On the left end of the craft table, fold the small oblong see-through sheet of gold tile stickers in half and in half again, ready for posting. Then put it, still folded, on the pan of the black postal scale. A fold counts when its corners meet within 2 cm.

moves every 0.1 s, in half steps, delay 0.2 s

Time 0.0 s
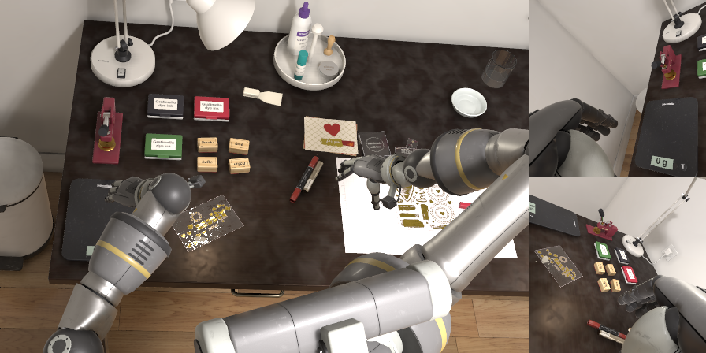C555 R589828464500600500428500569080t513490603i518589604m503590605r489590602l476588586e637722414 L478827446500600500572500431081t513510603i518411604m503411605r489410602l476412586e459801360

hold
R500506500 L500508500e503516501
R498520501499500498500e491514505 L500524500499500498500e506550506
R498536501e489528504 L499540503e508582512
R497546503497500499500e486536507 L497554503497500499500e507596514
R497554503e472534518 L499560503e509598514
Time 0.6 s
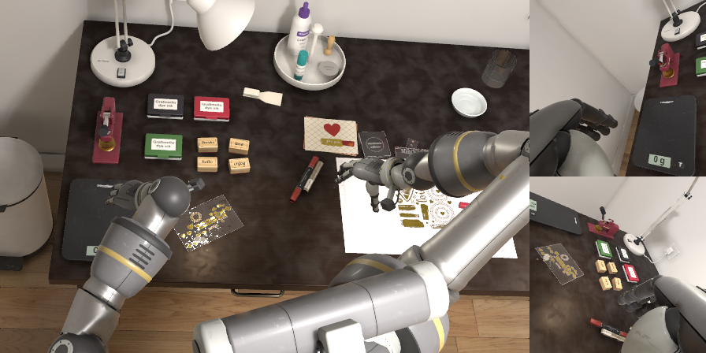C555 R589834464501600499428502569080t513490603i518589604m503590605r489590602l476588586e636726415 L478834446501600499572499431081t513510603i518411604m503411605r489410602l476412586e461811361

R500548500e482538509 L500550500e503586516
R502542499499500498500e500546494 L500544500500500500500e500578517
R500538500e527564475 L500538500e500574519
R500540500e544582463 L500538500e500574519
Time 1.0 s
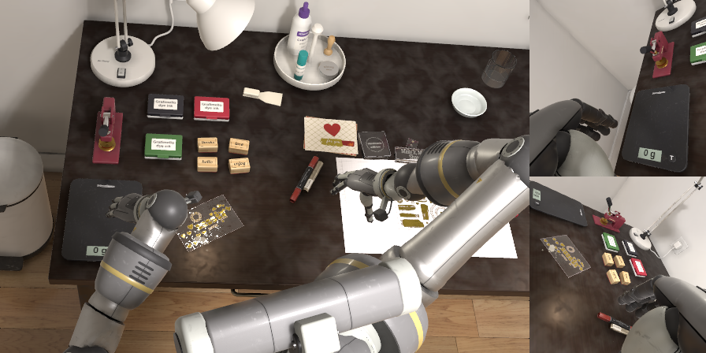C555 R589844464502600498428503569080t513490603i518589604m503590605r489590602l476588586e632735416 L477845446502600499572498431081t513510603i518411604m503411605r489410602l476412586e461831364

R500538500e545590454 L502536499e503574520
R500536500501500502500e538592451 L502534499e506574523
R499534498e525588451 L500530500501500502500e506572523
R501526497503500501500e515582446 L500518500e482546528
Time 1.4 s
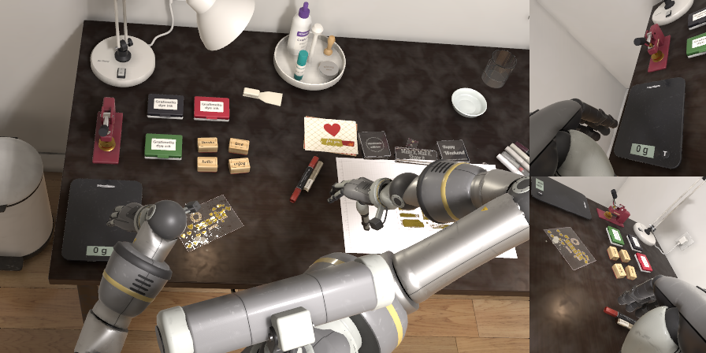C555 R589853464501600498428502569080t513490603i518589604m503590605r489590602l476588586e641754407 L477854446502600499572498431081t513510603i518411604m503411605r489410602l476412586e462848368

R501512497503500503500e511560452 L501504497501500502500e463508522
R499500498e508528474 L501494497501500504500e472488510
Re503504497
hold
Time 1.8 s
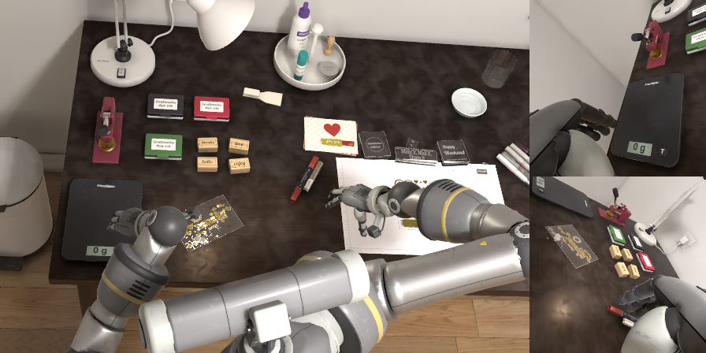C555 R589856464500600500428500569080t513490603i518589604m503590605r489590602l476588586e644767397 L477855446499600500572500431081t513510603i518411604m503411605r489410602l476412586e457853373

L498508501499500498500
R498502501
L500500500
R499502504499496498500
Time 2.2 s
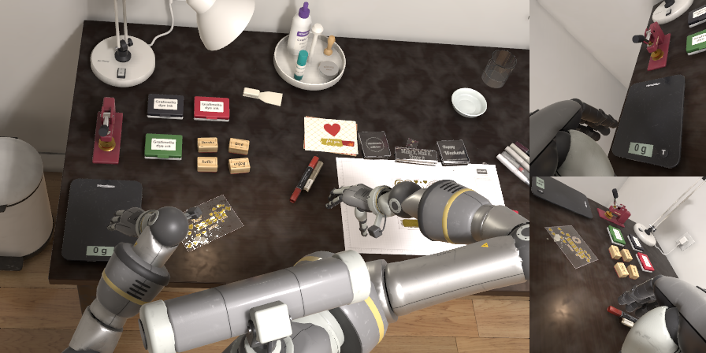C555 R589856464500600500428500569080t513490603i518589604m503590605r489590602l476588586e644767398 L477855446500600500572500431081t513510603i518411604m503411605r489410602l476412586e457853372

R493506511499492496500
R489510517500488494500
R485512522499482492500
R476514530499476490500
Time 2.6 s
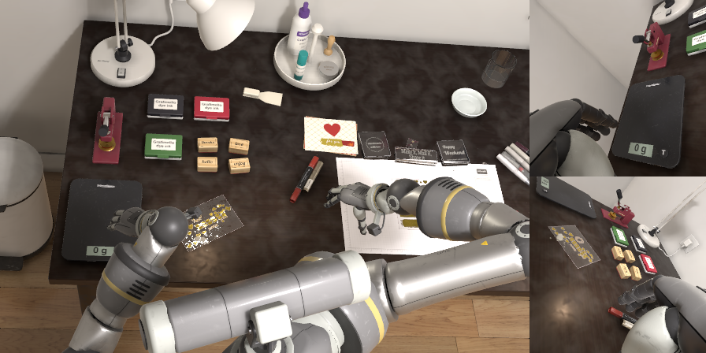C555 R588857466503600499424502565080t513490603i518589604m503590605r489590602l476588586e644768402 L478855446500600500572500431081t513510603i518411604m503411605r489410602l476412586e457852373

R470518536500472489500
R463522539500468489500
R453522542500464489500
R443522543500462489500
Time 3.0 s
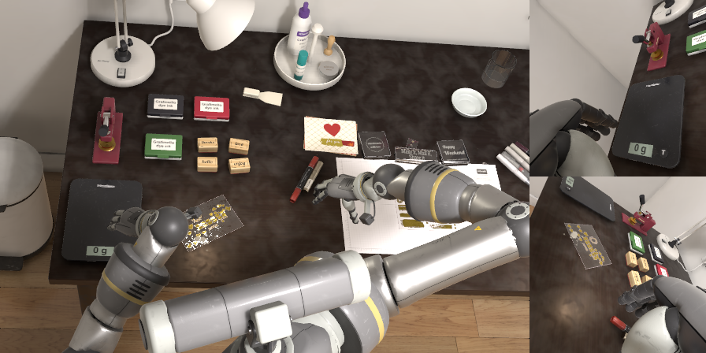C555 R582861474511599500412509547080t513490603i518589604m503590605r489590602l476588586e643773416 L478855446500600500572500431081t513510603i518411604m503411605r489410602l476412586e457852373

R434524542501462491500
R427524541500462494500
R420524537500460494500
R414526533499460496500
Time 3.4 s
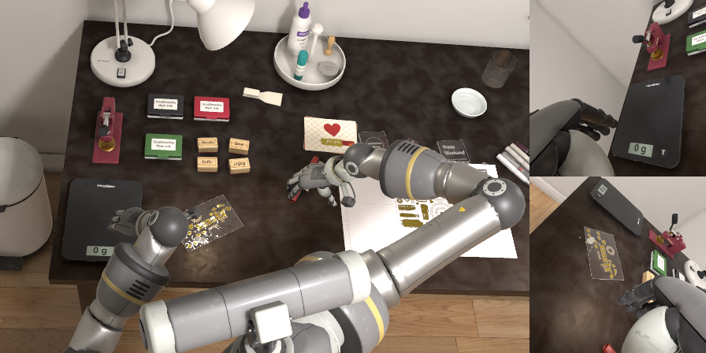C555 R565866484517598505403516516080t513490603i518589604m503590605r489590602l476588586e638785435 L478855446500600500572500431081t513510603i518411604m503411605r489410602l476412586e457852373

R409524526498462501500
R409522519499464503500
R409520513498464505500
R411520506496466506500
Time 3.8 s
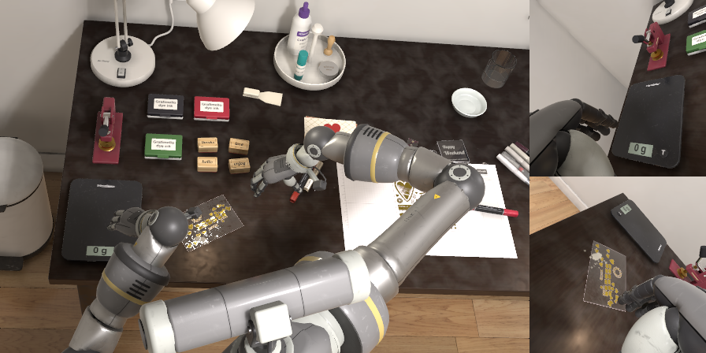C555 R545872490515599508402516487080t513490603i518589604m503590605r489590602l476588586e627801452 L478855446500600500572500431081t513510603i518411604m503411605r489410602l476412586e457852373

R415520500496470506500e440572540
R421518494494474506500e444574528
R431518490493478509500e446566521
R439512490494480508500e450556515
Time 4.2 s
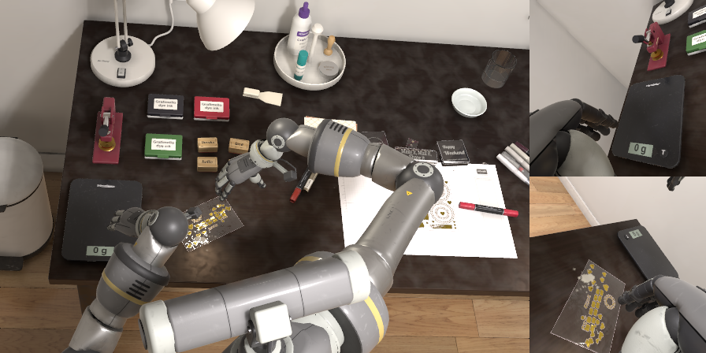C555 R527876489508600506407509464080t513490603i518589604m503590605r489590602l476588586e614818462 L478855446500600500572500431081t513510603i518411604m503411605r489410602l476412586e457852373

R447512487494482506500e453550512
R456510488494484506500e460542508
R465508491494488506500e469534502
R476506492495492504500e477524500
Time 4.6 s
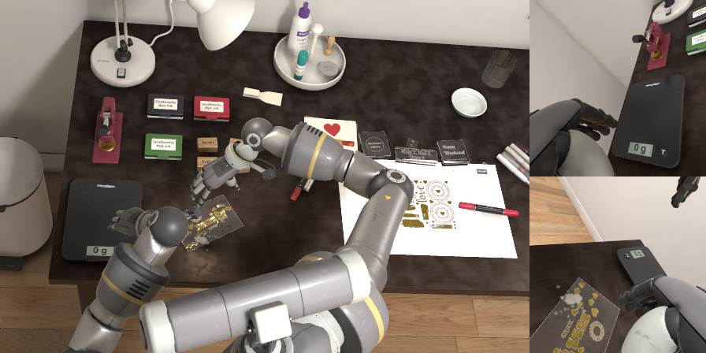C555 R516878487502600502412503453080t513490603i518589604m503590605r489590602l476588586e604829464 L477855446500600500572500431081t513510603i518411604m503411605r489410602l476412586e457853373

R485504493499496503500e485514501
hold
R498502501500498500500
hold
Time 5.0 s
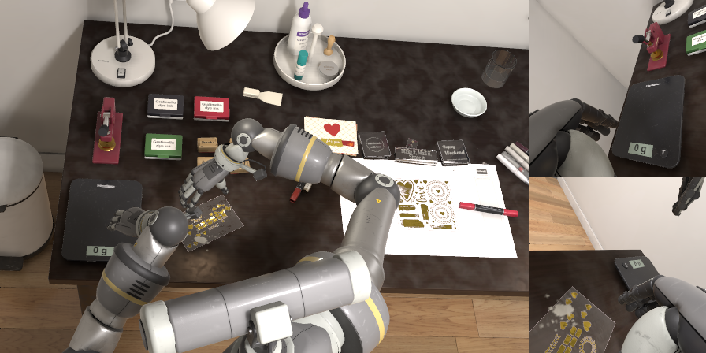C555 R513879485500600500414500449080t513490603i518589604m503590605r489590602l476588586e600832464 L478855446500600500572500431081t513510603i518411604m503411605r489410602l476412586e457852372

hold
R502502499 L499502498500502500500
R501510497496502501500t500503501i500497501m500496500r500496500l500497501 L489508487505514502500e466496470
R503518497494502502500t500507501i500493501m500493500r500493500l500495503 L480512473511528502500e433488441
